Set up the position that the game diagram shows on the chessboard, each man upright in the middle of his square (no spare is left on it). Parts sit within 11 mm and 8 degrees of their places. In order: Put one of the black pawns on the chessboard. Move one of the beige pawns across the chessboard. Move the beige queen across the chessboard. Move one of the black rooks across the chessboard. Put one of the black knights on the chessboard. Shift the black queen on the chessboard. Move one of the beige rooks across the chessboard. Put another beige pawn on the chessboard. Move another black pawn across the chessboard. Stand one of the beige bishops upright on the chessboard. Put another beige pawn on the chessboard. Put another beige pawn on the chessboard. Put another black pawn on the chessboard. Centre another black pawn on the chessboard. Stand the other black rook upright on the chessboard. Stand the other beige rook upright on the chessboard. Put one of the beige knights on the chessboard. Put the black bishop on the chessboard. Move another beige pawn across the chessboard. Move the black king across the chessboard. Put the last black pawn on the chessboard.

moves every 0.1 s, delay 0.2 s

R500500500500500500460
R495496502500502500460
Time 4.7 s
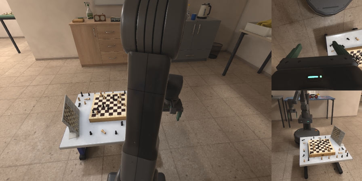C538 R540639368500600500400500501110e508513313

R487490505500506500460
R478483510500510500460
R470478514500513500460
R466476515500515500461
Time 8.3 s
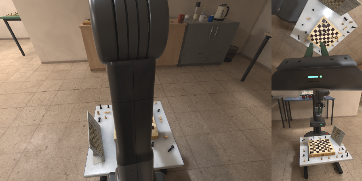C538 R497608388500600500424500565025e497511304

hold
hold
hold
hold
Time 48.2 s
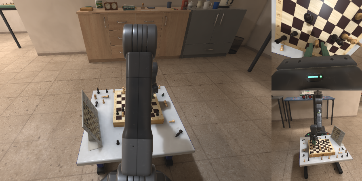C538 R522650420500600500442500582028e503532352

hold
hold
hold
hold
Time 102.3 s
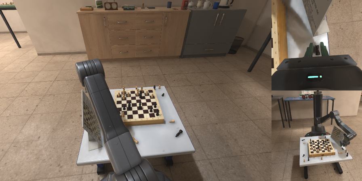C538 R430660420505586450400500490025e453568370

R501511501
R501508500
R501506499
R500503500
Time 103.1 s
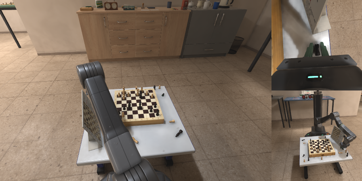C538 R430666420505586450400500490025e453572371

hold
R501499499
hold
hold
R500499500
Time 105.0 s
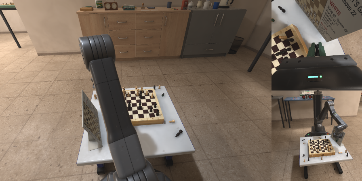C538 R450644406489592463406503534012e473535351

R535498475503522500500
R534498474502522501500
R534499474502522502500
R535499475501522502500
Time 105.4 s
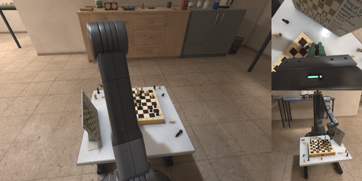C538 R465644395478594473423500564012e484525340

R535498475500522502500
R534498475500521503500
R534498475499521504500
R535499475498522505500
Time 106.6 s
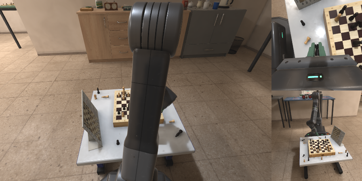C538 R506653365449586501502500600012e513520331

R500509500
hold
hold
R499505499
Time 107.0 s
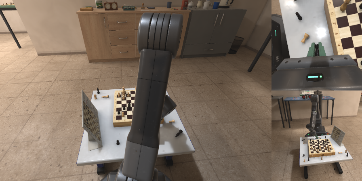C538 R506661365449586501503500600012e515523337

R499510499
R500510500
R500507500501501500500
R500505500
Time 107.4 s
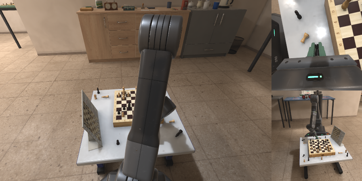C538 R506664365449586501503500600012e516525340

R500503499500500500516
hold
R500500500
hold
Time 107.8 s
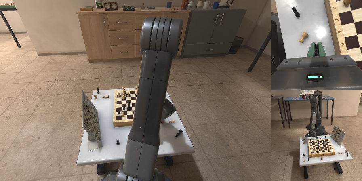C538 R506666365449586502503500600012e517526341

hold
hold
R500492500500500496500
R500485499500500491500
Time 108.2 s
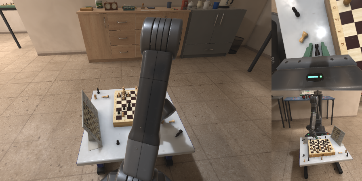C538 R506666365449586502503500600028e517526341

R501486499499500484500
R502491499499500479500
R502494500500500478500
R502496500500500480500
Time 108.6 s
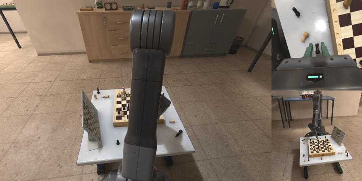C538 R507661364470595501503500600028e506520331

R502497500500500482500
R502497500500500483500
R502497500500500484500
R502497499499501484500
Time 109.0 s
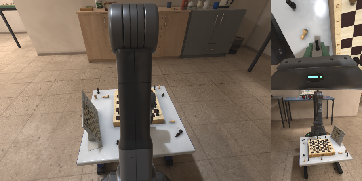C538 R508660365498600500503500600028e496517327

R502497500500501483500
R502497500500500483500
R502498500500500482500
R503500500500500483500
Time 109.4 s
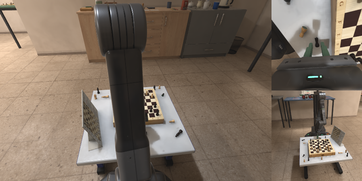C538 R509658365523597499503500600028e490518327

R502504500500500488500
R501507500500500494500
R500505500
hold
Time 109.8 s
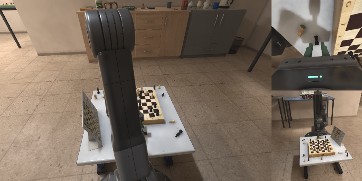C538 R509660365540592499503500600028e484521332

hold
R500506499500499500500
R500513498500498499500
R500513499
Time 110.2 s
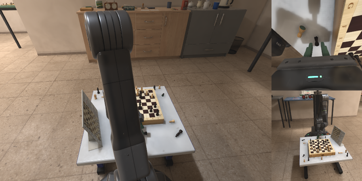C538 R509661365540591499502500600028e483522334

R500509499
R500506500
R500504500
hold
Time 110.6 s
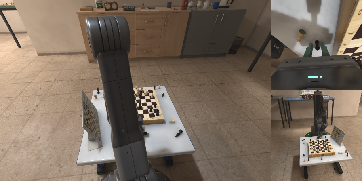C538 R509666364541591500501500600028e482525339

hold
R500499500500500500480
hold
hold
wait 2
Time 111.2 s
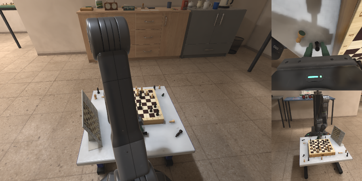C538 R509666364541591500501500600028e482526340

hold
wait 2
R500486500500500501490
R499472501501500502500
R495466505507503509500
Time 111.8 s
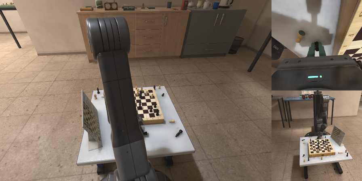C538 R509666364541591499501500600013e483524337

R492468509512506517500
R490478512515508523500
R488488514515509525500
R489494514513508522500
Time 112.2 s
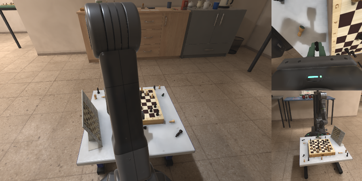C538 R507652367524597510508488599012e492514317

R491496512511506519500
R493496509508505516500
R494496507507505515500
R493497506506505515500
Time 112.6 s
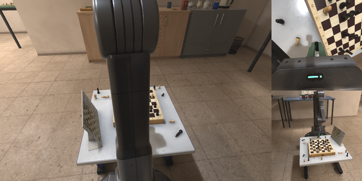C538 R502649373494596527525475594012e496513312

R493497507506504515500
R492496508506504516500
R492495509506505518500
R491494511507505522500
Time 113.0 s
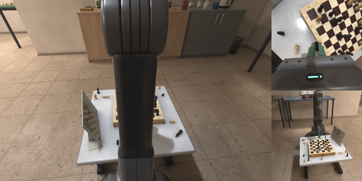C538 R499648376476590537538473589012e501513312

R489493512508505526500
R488491514509505530500
R488490514509505532500
R490490513508504531500
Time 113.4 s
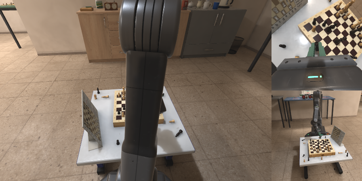C538 R495645381451572549553480582012e511516322

R491493511507503528500
R494501507505502520500
R497506503502501512500
R498505500
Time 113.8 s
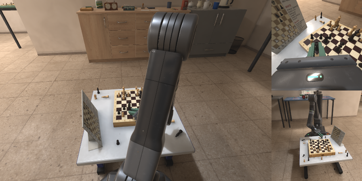C538 R491642387431541560564496577012e526527338

R499502499500500502500
hold
hold
hold
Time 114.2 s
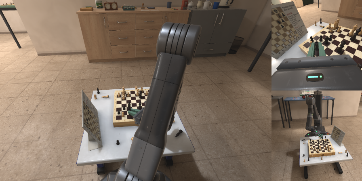C538 R491644388428534561564500576012e529530342

R499500499
R498500499
R498501499
hold
hold
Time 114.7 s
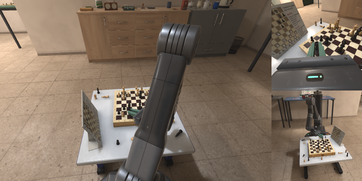C538 R490644387428534560564500577012e529530343

hold
R499506500
R499512499500499500500
R500512499
R500508500500500500516
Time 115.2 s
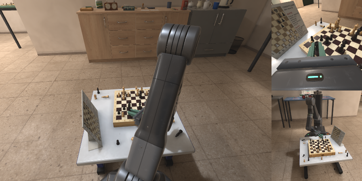C538 R490646387428534560564500577012e530533346

R500504500
R500501499500500499500
hold
hold
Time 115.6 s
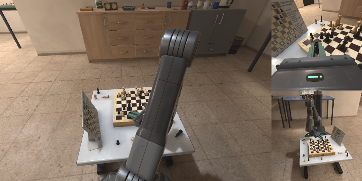C538 R490650387428534560564500577028e532535348

hold
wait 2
R501499501
hold
hold
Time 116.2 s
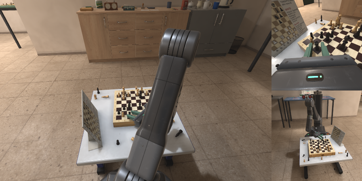C538 R490650387428535560564500577028e532535347

hold
R499486499
R500473497
R503468487499500499500
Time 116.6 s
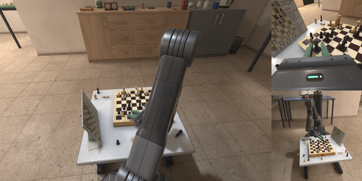C538 R490647387428535560564500577028e530532345

R506473475498500497500
R509493463497499496500
R511516456496499496500
R511529456496500495500
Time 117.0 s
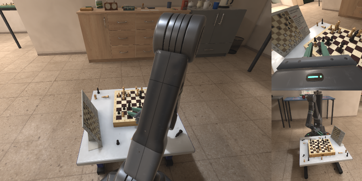C538 R493638377429539559563499577028e526522329

R511532457496499495500
R510532460496499496500
R508531465497499496500
R505526476497499497500
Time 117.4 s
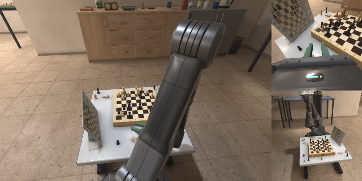C538 R498651359431547556563500578028e541529333

R503518488
R501510495499500499500
hold
R499500500
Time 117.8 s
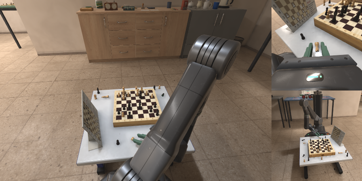C538 R500659352432550554563500578028e552537336

hold
hold
hold
R500507499
R500513499
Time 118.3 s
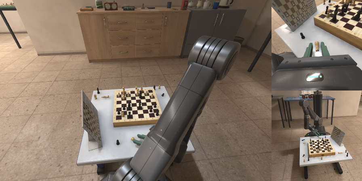C538 R500659352433550554563500578028e552537336

R500513500
R500509500
R500506500
R500504500
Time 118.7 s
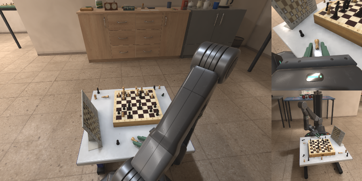C538 R500664352432550554563500578028e558544340

hold
hold
R500500500500500500480
hold
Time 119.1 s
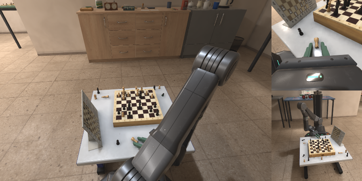C538 R500665352433550554563500578028e559546341

hold
hold
hold
hold
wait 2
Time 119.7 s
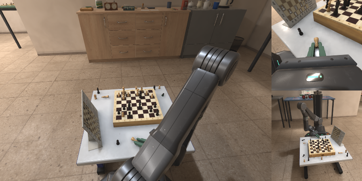C538 R500665352433550554563500578013e559546341

R499486499
R499471500
R499458501501500499500
R499451503501499498500
R498451511503498493500
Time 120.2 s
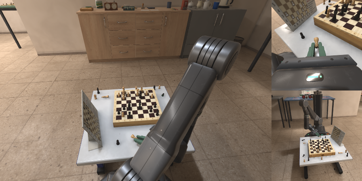C538 R500654352433550554563499578013e546531331

R498458520505497488500
R497474531506494482500
R496488540508492477500
R496497544509491474500
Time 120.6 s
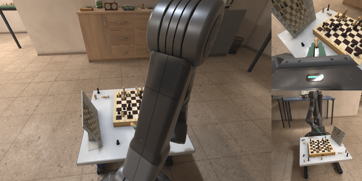C538 R499637361440559554556484581013e514513308

R497500545508491473500
R497501545506490473500
R498501544505489474500
R498501542505489475500
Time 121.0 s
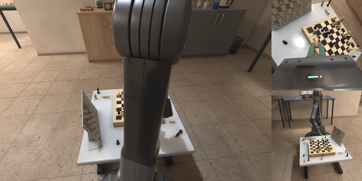C538 R498636380458573553532457584013e505511305

R498501539504489476500
R498501534503490479500
R499501530502492482500
R499501527501492483500
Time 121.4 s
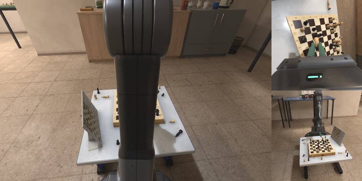C538 R496636397476582552500446584013e499513312

R499501525500492484500
R500502525500492485500
R500501526500492485500
R498500528500491483500
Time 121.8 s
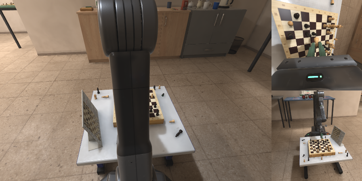C538 R496636409490586551477449583013e495515320

R498500531499490481500
R498500537497488478500
R499499542496487476500
R498498544496486475500
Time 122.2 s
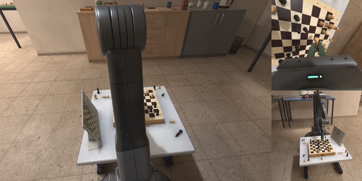C538 R495636423507588548451462578013e490520331

R498499543495486475500
R498506539494488478500
R499514532494490482500
R499518518497494489500
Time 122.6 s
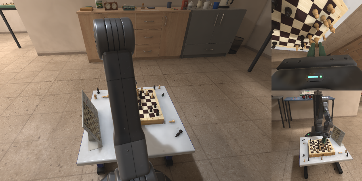C538 R494637442530585544427491568013e483530346

R499516506
R500509500
R501503499500500500500
hold
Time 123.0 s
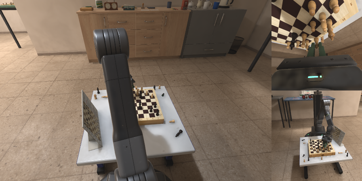C538 R493644447536583543423500564013e481536353

hold
R500505499
R500511499
R501512499
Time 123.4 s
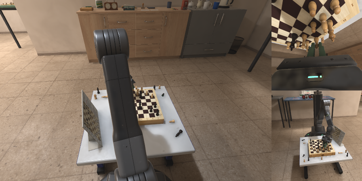C538 R494645447536583543423500564013e481536354

R501508499500500501516
hold
R500500499
hold
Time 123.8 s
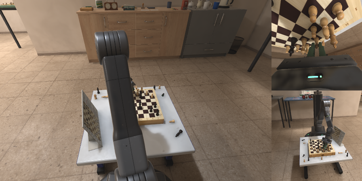C538 R494649447535583543423500564023e481538356

hold
hold
R500487500
R501476501499499500500
R502476504496495500500
